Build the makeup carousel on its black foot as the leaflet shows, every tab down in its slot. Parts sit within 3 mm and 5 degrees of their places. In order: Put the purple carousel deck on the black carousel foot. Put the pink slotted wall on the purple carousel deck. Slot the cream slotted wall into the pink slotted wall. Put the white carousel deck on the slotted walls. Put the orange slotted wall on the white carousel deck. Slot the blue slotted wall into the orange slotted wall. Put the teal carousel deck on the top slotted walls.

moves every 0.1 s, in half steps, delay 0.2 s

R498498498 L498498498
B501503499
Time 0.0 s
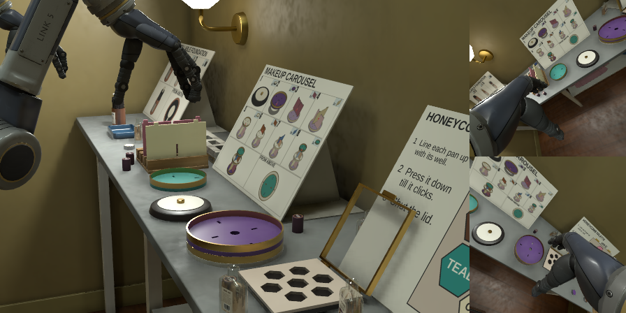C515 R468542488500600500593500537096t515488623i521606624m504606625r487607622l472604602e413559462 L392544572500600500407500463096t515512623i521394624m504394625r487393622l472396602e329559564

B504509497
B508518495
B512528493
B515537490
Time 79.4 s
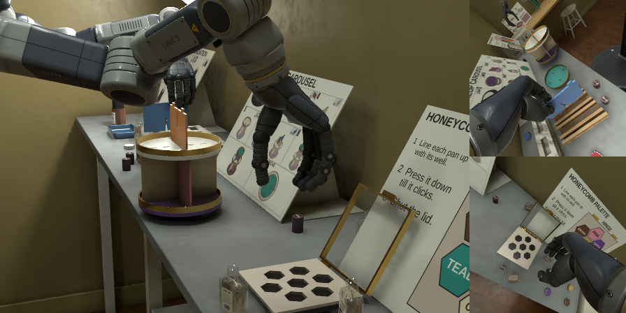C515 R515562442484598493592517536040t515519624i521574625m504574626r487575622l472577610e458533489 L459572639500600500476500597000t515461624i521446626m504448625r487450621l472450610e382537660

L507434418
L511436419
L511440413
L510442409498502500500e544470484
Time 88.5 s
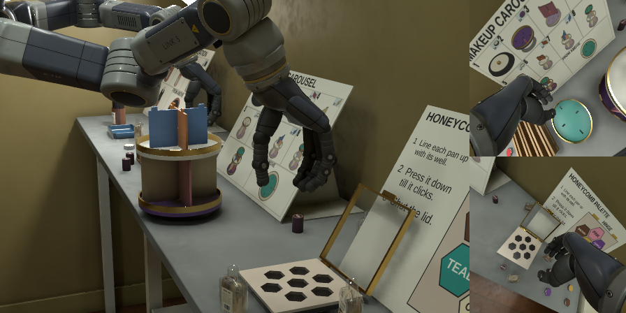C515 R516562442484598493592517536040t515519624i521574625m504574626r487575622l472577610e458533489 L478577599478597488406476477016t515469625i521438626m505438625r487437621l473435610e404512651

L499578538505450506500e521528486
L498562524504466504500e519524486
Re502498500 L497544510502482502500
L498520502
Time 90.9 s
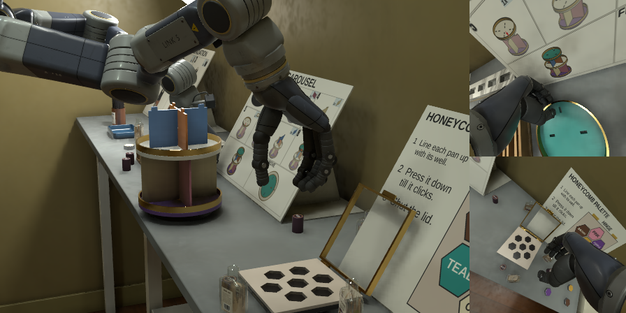C515 R515562442484598493592517536040t515519624i521574625m504574626r487575622l472577610e459532489 L478608607478596481427471438016t515469625i521438625m505438625r487437621l473435610e410526647

Lt500493500i500505500m499505500r500504500l500506500
L498498500
Li500506500m500505500r500504500l500506499
Lt500494500i500506500m500506500r500505500l500506499
Lt500494500i500506500m500505500l500505500
Li500502500m500506500r500505500l500504500
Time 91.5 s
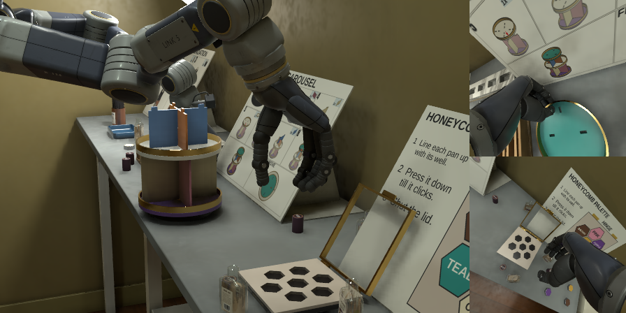C515 R515562442484598493592517536040t515519624i521574625m504574626r487575622l472577610e459532489 L478608607478596481427471438004t515462625i521444626m504443625r487441621l473442609e410526647

L498496500t501492497i500504498m500501499r500507500l500504500
L498488500t501485494i499507497m501502498
L498478500t502480491i499510495m501504496
L498468502t502482493l500501500
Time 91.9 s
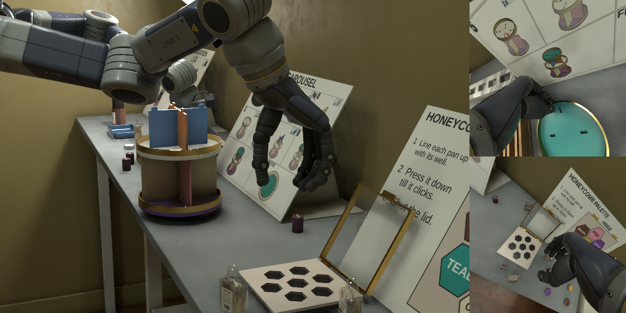C515 R515562442484598493592517536040t515519624i521574625m504574626r487575622l472577610e459532489 L478607607478596481427471438000t515460625i521445626m504446626r487448622l472448609e410526647

L498466500i499511496m500506497r500502500l500501500
L498468500m500507497
L498476500l500501500
hold
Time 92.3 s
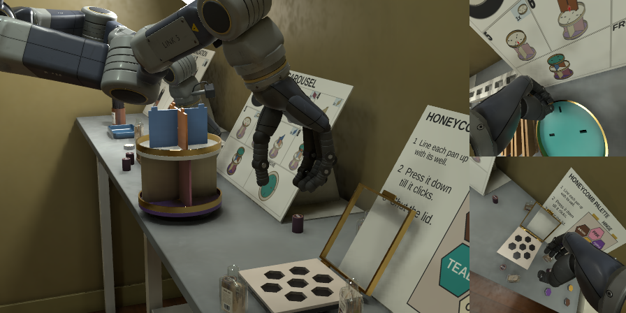C515 R515562442484598493592517536040t515519624i521574625m504574626r487575622l472577610e459532489 L478601607478596481427471438000t515458624i521445626m504445625r487451622l472449609e409523648

L498498500500500502500
hold
hold
L498480498e504482498
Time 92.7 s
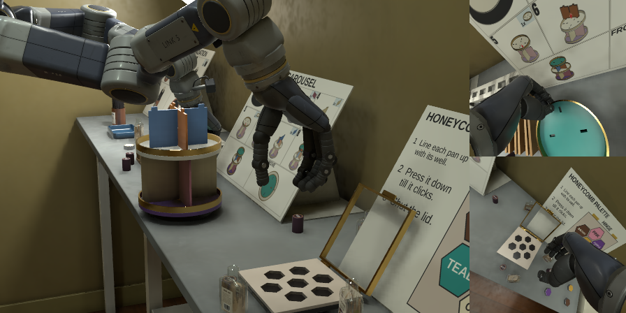C515 R515562442484598493592517536040t515519624i521574625m504574626r487575622l472577610e459532489 L478599607477596481428470438000t515459624i520445626m504446625r487452622l472450609e409522648

L500460496
L505436488
L510418481
L512406477500502500500e513454485
